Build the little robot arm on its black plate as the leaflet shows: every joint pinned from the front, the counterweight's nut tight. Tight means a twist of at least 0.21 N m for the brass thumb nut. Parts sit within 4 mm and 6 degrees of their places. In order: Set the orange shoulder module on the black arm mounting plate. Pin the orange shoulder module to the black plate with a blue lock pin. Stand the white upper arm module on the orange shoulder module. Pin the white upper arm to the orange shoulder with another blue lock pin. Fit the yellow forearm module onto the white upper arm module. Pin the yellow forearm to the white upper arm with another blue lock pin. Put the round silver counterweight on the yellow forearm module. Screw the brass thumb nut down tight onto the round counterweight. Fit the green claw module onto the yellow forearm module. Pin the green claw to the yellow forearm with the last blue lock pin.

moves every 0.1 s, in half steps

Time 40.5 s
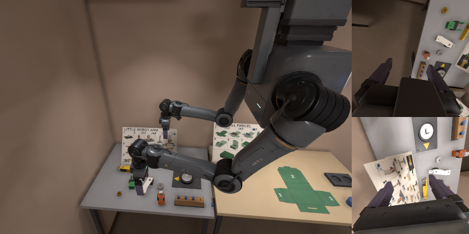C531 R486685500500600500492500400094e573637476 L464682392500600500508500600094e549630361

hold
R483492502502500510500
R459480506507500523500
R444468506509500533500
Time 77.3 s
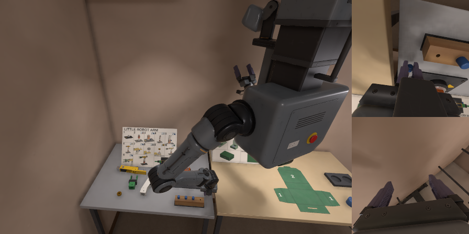C531 R605575534473427562408500460094e643669430 L551752434503596526400501509015e488652376

L432458509498498501500
L406480514
L394500519500498500500
L402508525500496500500
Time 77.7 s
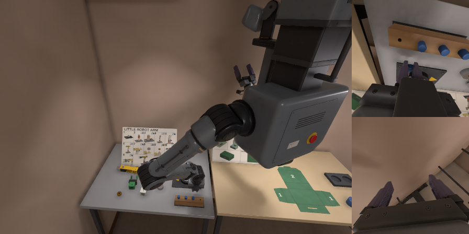C531 R605575534473427562408500460094e643669430 L533748437502597526400500508015e478644372

L420510531
L452508539
L477504542
L494500528
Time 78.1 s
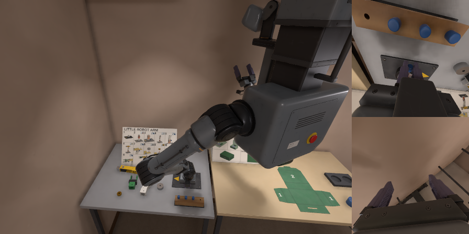C531 R605575534473427562408500460094e643669430 L521750446502597526400500507015e477642376

hold
hold
hold
hold
hold
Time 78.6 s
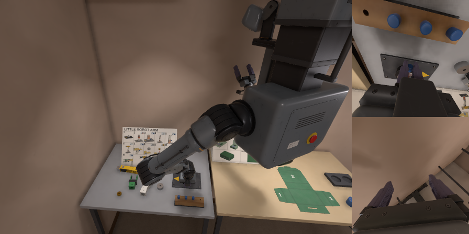C531 R605575534473427563408500460094e643669430 L521750446502597526400500507015e477642376

hold
L500500503
L501500507
L502500512498502501500
L502500512
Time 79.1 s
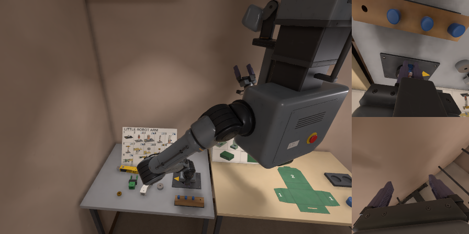C531 R605575534473427563408500460094e643669430 L522750448501597525400499508015e477643377

L502500512
L500500510
L500500510
L500500513
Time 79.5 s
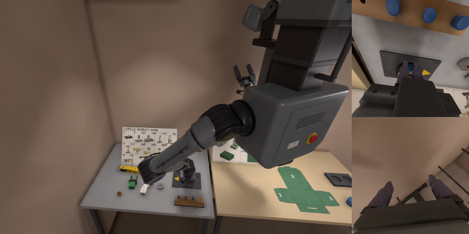C531 R605575534473427563408500460094e643669430 L522750450501597525400499508015e478643379

L501500514
L502500512
L500500510
L500500510
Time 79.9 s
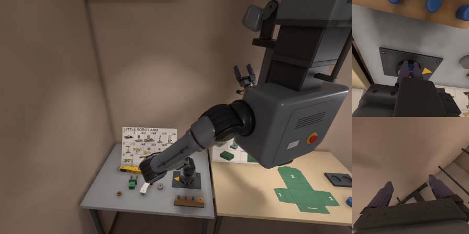C531 R605575534473427563408500460094e643669430 L522750453501597525400499507015e479644381

L502500512
L502500512
L500500513
L500500513
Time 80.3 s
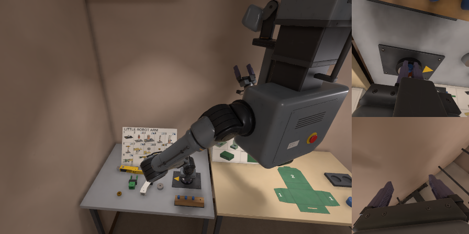C531 R605575534473427563408500460094e643669430 L522750455501597525400499507015e480645383

L502500512
L500500510
L500500510
L500500510
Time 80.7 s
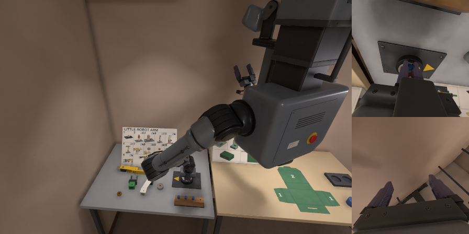C531 R605575534473427563408500460094e643669430 L522750458501597525400499507015e481645385

L500500510
hold
L501500502500500500516
hold
hold
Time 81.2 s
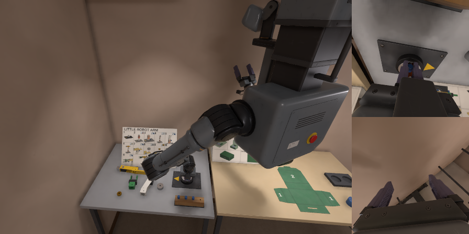C531 R605575534473427563408500460094e643669430 L522750459501597525400499508015e481645385

hold
hold
hold
hold
hold
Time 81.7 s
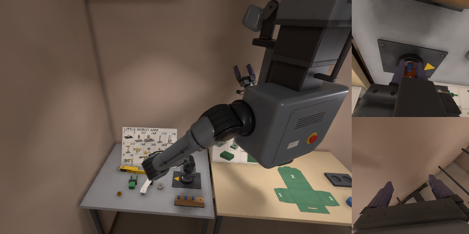C531 R605575534473427563408500460094e643669430 L522750459501597525400499507031e481645386

L499474493
L499446486500500500532
L494426479
L485418476
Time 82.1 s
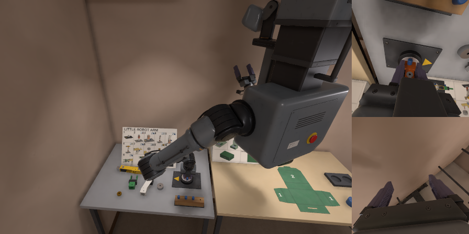C531 R605575534473427562408500460094e643669431 L522739456501597525400499507031e476641382

L448432470496500501500
L410456468490502500500
L388478470488502502500
L385492472487502500500
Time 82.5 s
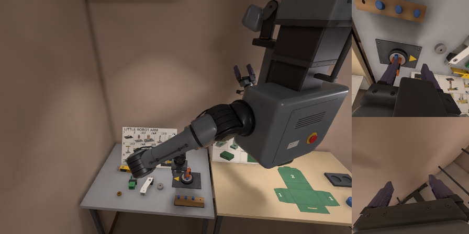C531 R605575534473427562409500460094e643669430 L505728450500598520400499508063e468630376

L383502474487502500500
L383506474487502500500
L383512474486502501500
L386518477486502501500
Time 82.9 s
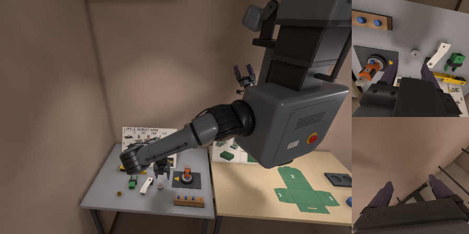C531 R605575534473427563408500460094e643669430 L479730444501599510401500510063e464623374

L390522479488502502500
L396528479490502500500
L412536481491502502500
L433542487494502502500
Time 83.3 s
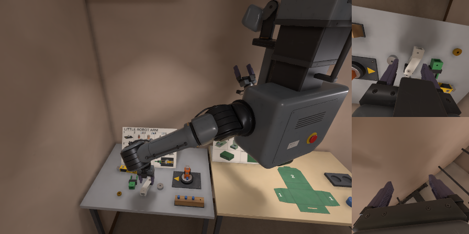C531 R605575534473427563408500460094e643669430 L456736440500600502401500512063e464624378

L462548492
L487546497498500501500
L497528500
L498508501500500500500
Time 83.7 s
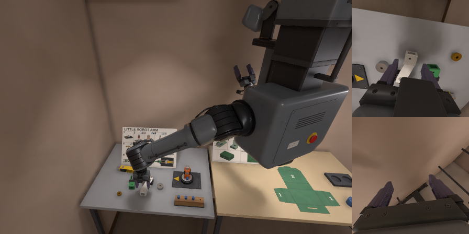C531 R605575534473427563408500460094e643669430 L451745439500600500401500512063e467629383

hold
hold
hold
hold
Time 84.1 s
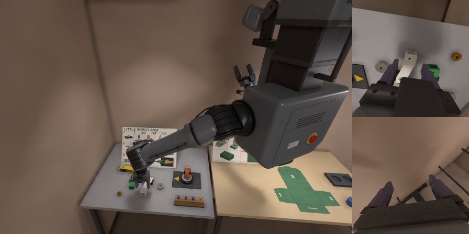C531 R605575534473427563408500460094e643669430 L450745439500600500401500512063e467629384

L500500500
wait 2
L501518502
L501538502
L503548500
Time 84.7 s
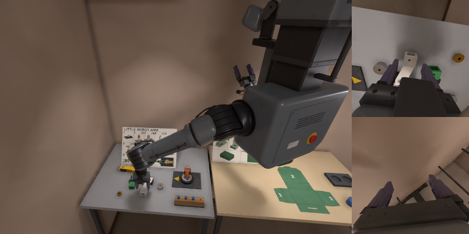C531 R605575534473427563408500460094e643669430 L451749439500600500401500512063e469631386

L500546500
L500538500
L500528500
L500514500
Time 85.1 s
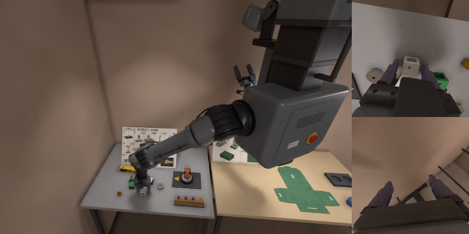C531 R605575534473427563408500460094e643669430 L451758439500600500401500512063e473636391

hold
hold
L500500500498500501460
L500500500498500501460
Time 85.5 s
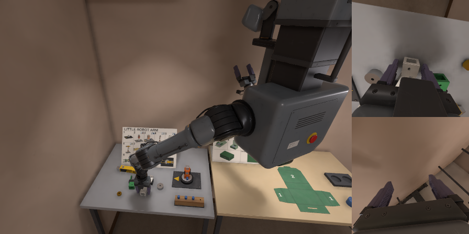C531 R605575534473427563408500460094e643669430 L451758439500600500401500512063e474636391

L500500500500500500460
L499500498500500500460
L500500500500500500460
L500500500500500500490
L500500500500500500490
L500500500500500500490
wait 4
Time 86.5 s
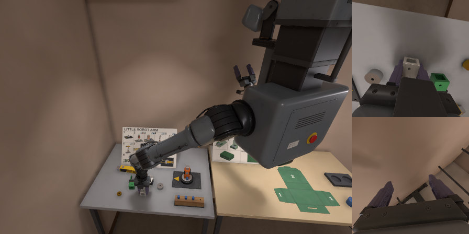C531 R605575534473427562408500460094e643669430 L451758439500600500401500512038e474636391

L500476500
L501450502502500499500
L512430508512500498500
L531424516522500498500
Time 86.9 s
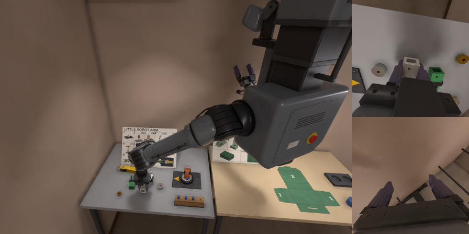C531 R605575534473427562408500460094e643669431 L451751439500600501401500512038e469630384

L557428526536500497500
L579436537549498497500
L591442542557498495500
L591446545562500494500
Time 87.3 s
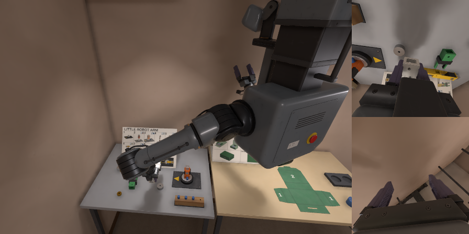C531 R605575534473427562409500460094e643669431 L468734447502593536401498511038e464621364

L586450543562500494500
L585454542563498495500
L585456542565498494500
L586458539565500494500
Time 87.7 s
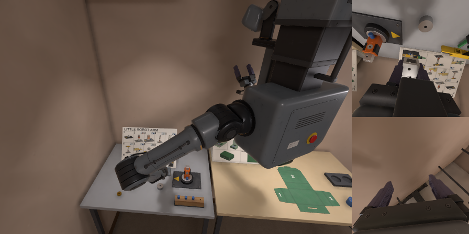C531 R605575534473427562408500460094e643669431 L487724456506567574400499509038e467622354

L587460538563498495500
L591462537563498495500
L595468534559498496500
L593476533552498497500
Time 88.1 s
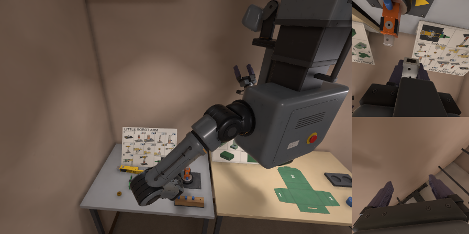C531 R605575534473427563408500460094e643669430 L505716463507531595400499508038e479640353

L582490529542500497500
L567506523532500498500
L540524514519500498500
L517534505509500498500
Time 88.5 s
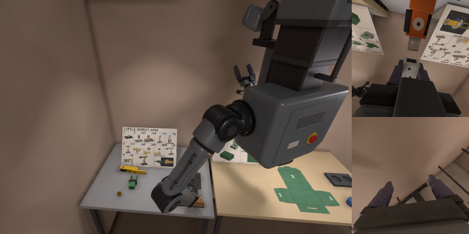C531 R605575534473427563408500460094e643669430 L522716468507502600400500507038e495655357

L503522500
L500508500
hold
hold
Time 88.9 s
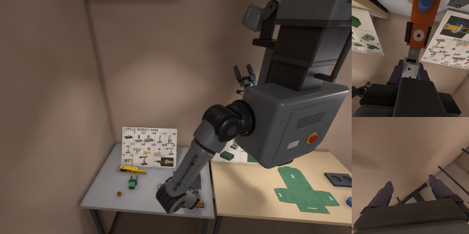C531 R605575534473427563408500460094e643669430 L522719468507500600400500507038e498657359

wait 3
L498502501
L498506501503500500500
L498508501
L498510501
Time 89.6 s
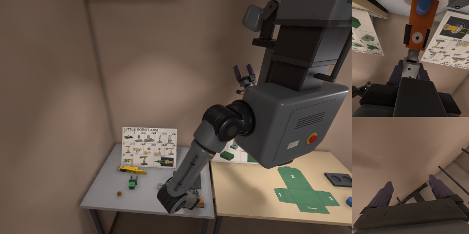C531 R605575534473427563408500460094e643669430 L522721468507499600400500507038e499658359

L498510501
L500510500
L500510500
L500512500
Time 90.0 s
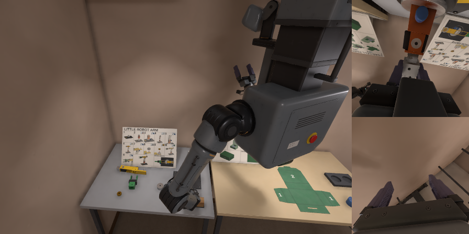C531 R605575534473427563408500460094e643669430 L522723468507499600400500507038e501659360

L500512500
L500510500
L500510500
L500510500
